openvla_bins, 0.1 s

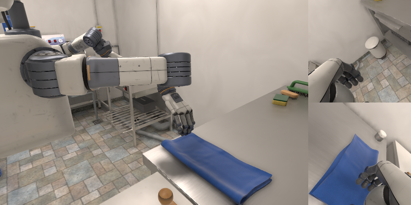R 106 96 714, 7 93 36, 58 26 -78, 42, tips 15 18 124, 21 75 125, 4 76 125, -13 75 122, -27 78 109. L -149 -108 892, 3 92 39, -81 25 -53, 42, tips 15 -18 124, 21 -75 125, 4 -76 125, -12 -76 122, -28 -78 109. Camera 441, -4 -92 -39

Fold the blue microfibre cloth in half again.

129 137 130 128 127 127 112 128 128 128 128 128 128 128 128 128 128 128 128 128 128 128 128 128 128 128 128 128 112 128 128 128 128 128 128 128 128 128 128 128 128 128 128 128
